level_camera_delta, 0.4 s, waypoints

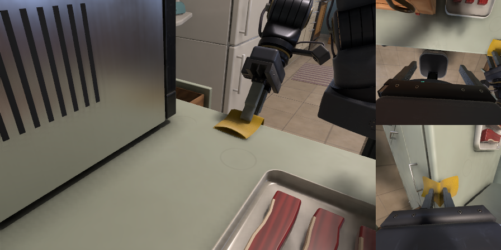R 125 245 469, -35 79 -51, -44 -62 -65, 22. L 348 76 317, 0 100 0, -82 0 57, 110. Camera 1130, 1 49 87, 100 -2 0

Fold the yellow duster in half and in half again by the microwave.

R501500500500500499494 L500500500500500500500
